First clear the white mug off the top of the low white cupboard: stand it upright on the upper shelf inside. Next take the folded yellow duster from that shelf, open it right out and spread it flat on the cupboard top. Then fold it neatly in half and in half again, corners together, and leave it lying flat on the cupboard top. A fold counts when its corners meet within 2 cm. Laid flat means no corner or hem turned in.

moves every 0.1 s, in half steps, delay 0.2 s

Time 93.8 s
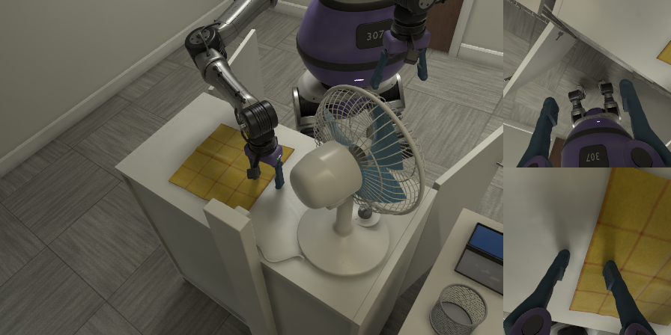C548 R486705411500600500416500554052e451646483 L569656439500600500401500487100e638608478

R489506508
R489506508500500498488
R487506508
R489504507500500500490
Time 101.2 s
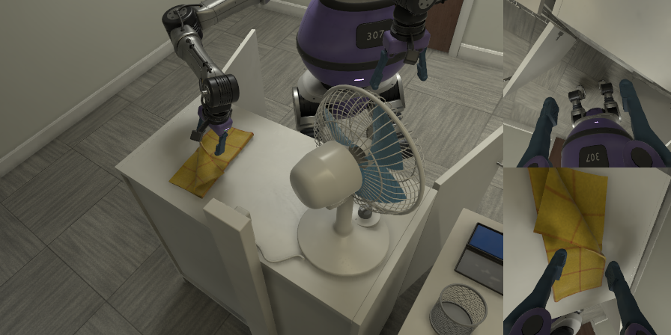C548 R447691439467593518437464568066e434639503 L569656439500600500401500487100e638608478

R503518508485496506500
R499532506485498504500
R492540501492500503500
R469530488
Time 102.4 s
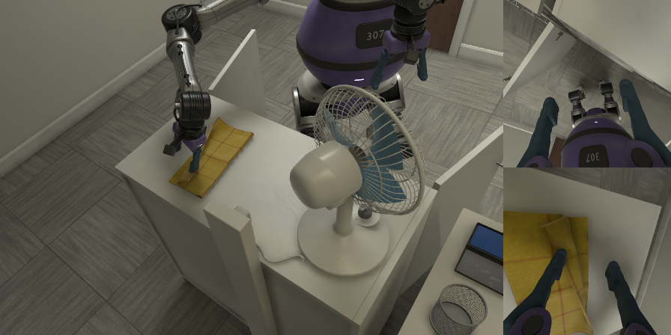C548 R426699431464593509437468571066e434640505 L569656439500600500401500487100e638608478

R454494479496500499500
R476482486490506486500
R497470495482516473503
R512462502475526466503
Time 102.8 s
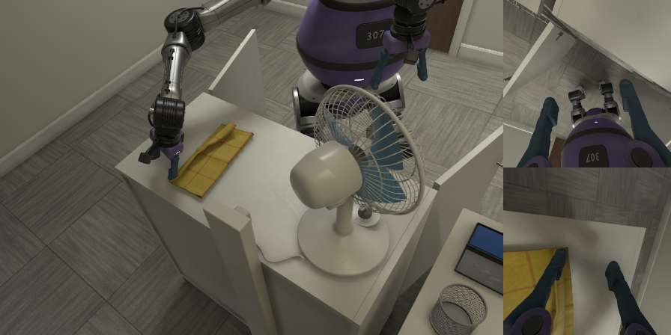C548 R413698426465593509437469571066e436640501 L569656438500600500401500487100e638608478

R523462505472534468508
R540470514480546483500
R555480522490558499508
R563486525493564507500
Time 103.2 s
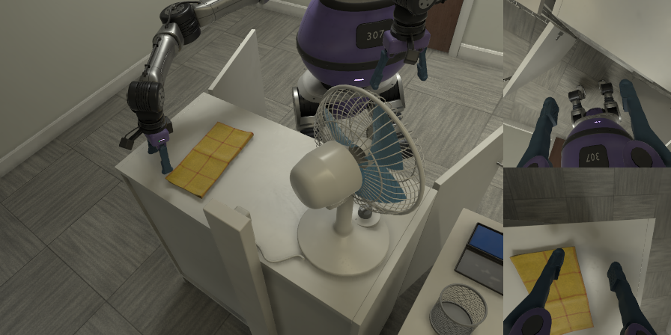C548 R416690426488599495451499587075e431637509 L569656439500600500401500487100e638608478

R565488527493566507508
R565488527493566507500
R565488529495566507507
R563488527495564507500e503498490
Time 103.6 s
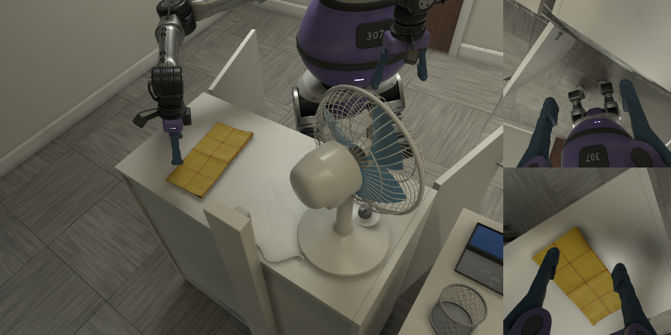C548 R430686431481598495498504600090e429635513 L569656439500600500401500487100e638608478

R559488525495560505503e504496488
R548492519497546504500
R532494515497532504500
R515496508500518502500
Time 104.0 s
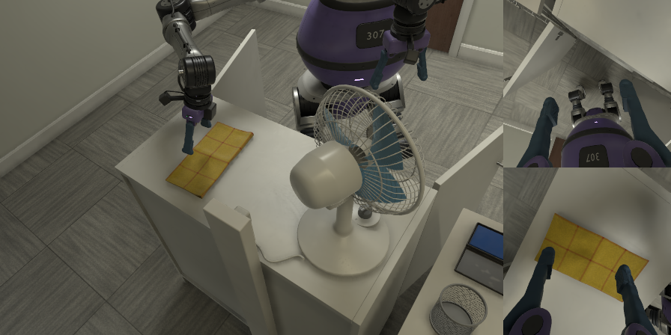C548 R443684437475597501542510590100e430635512 L569656439500600500401500487100e638608478

R504500503
hold
hold
R489512480499500496490
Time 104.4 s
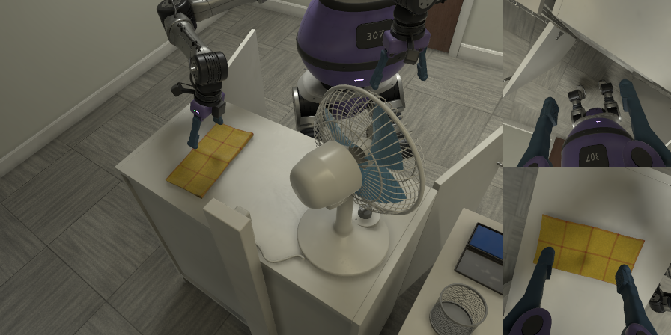C548 R446683439474597503552511585100e430635511 L569656439500600500401500487100e638608478

R473522460497500490475
R463532444498500484500
R457536433499498482476
R454540429497498481500
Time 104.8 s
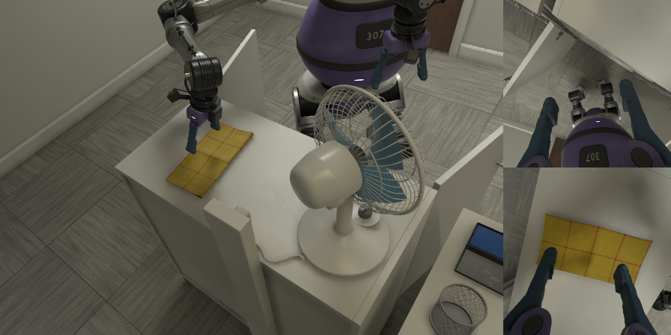C548 R442687433480598503553508584076e432637507 L569656439500600500401500487100e638608478

R454540429496500483486
R457536433496500485500
R464532442496500487497
R475532462495500491500
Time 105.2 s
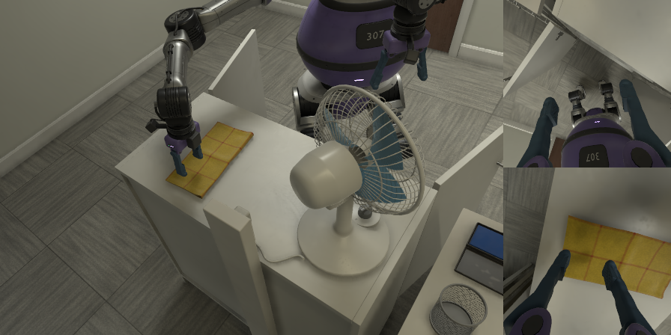C548 R432695417494600502553501585047e440642495 L569656439500600500401500487100e638608478

R486534482
R495532493498500500500
R498530498498500500491
R504518501
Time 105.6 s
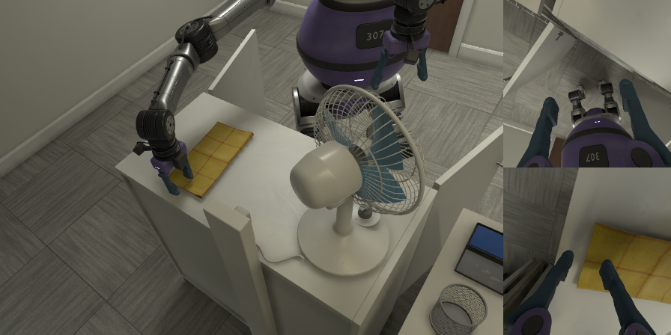C548 R427703411500600500553500585045e446644488 L569656439500600500401500487100e638608478

R503508507500500502490
R505510509
R505508509500500500490
R505506509
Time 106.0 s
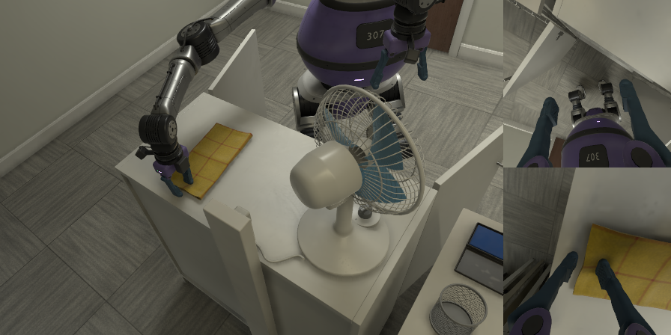C548 R428705411500600500553500585027e444645490 L569656439500600500401500487100e638608478

R503506508500500500491
R505506509
R505504509500500500495
R505504511500500500495
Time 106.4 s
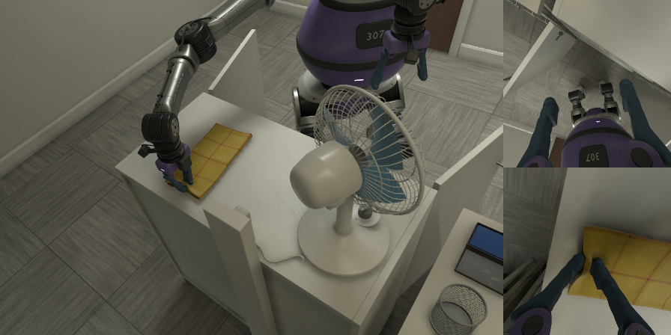C548 R429705413500600500553500585009e443645492 L569656439500600500401500487100e638608478

R505504511
R503504507
hold
hold
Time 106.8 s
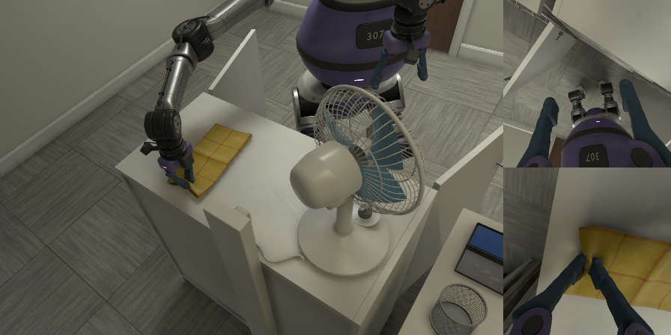C548 R430705415500600499553500585005e441645495 L569656439500600500401500487100e638608478

hold
R505474509495500505500
R513444520487500508500
R523426540482500510500
R533426555480500511500
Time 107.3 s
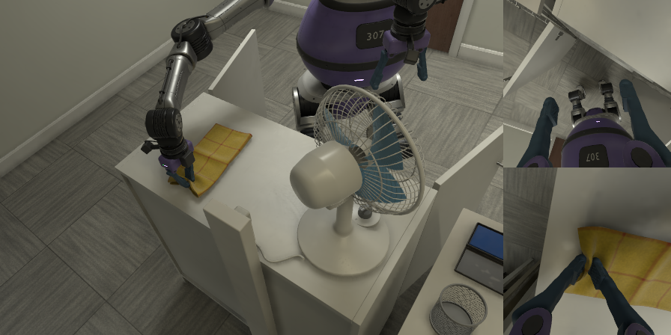C548 R431703416498600498553502585005e439644497 L569656438500600500401500487100e638608478

R541440568480500511500
R547458579482500512500
R552474586482500510500
R554492587482500510500
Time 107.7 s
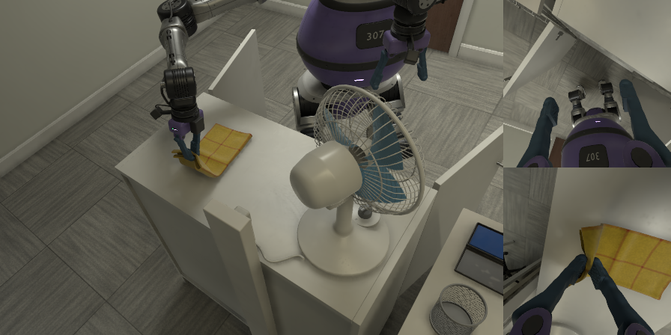C548 R438688427489598483552521583005e429636515 L569656438500600500401500487100e638608478

R552512586482500510500
R551530584482500512500
R544548573480500511500e497474546
R536562560480500511500
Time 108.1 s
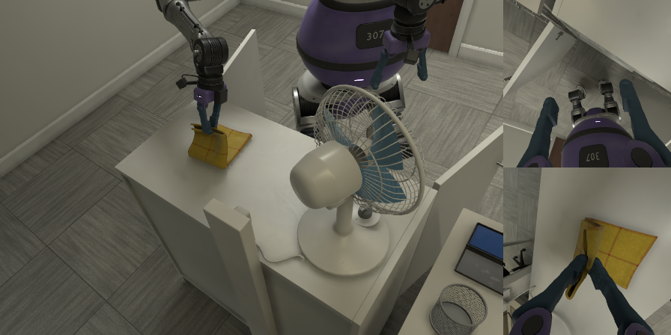C548 R451687448479592467549539578005e424622537 L569656439500600500401500487100e638608478

R527560540482500510500
R517550525487498508508
R510524514
R506502513498500502520
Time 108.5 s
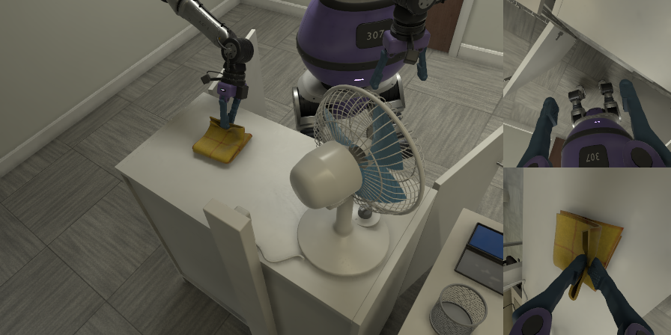C548 R458700460471584454545554571004e424622539 L569656439500600500401500487100e638608478

R508492515
R512488518500500500507
R512484518
R510478518
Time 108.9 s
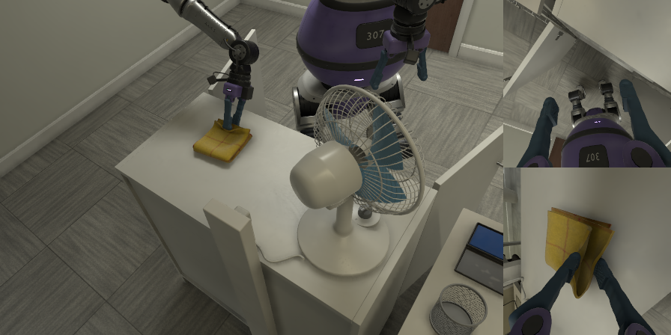C548 R460701462470583452544556570024e424621539 L569656439500600500401500487100e638608478

R505462509
R500448500502500500514
R492454489512502498500
R486466482525504497519
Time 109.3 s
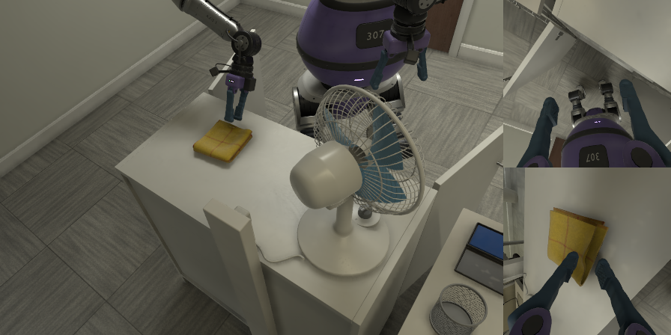C548 R462695466470583452544556570030e424618543 L569656439500600500401500487100e638608478

R485476476531504496500
R484482473533504497520
R482484473533504497500
R482484473531504496517
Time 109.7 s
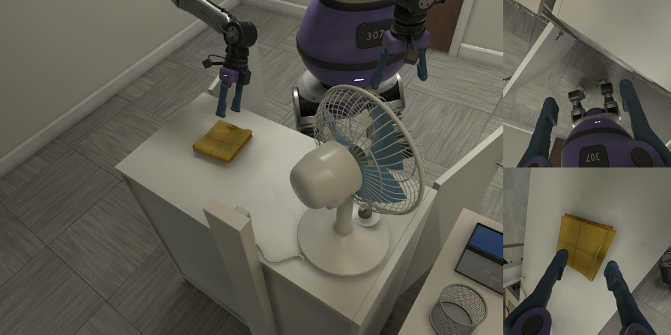C548 R459687462471590466546544577062e424620540 L569656439500600500401500487100e638608478

R483484475531504498500
R485486478529504498509
R488488482522504499500
R492492489516502500500
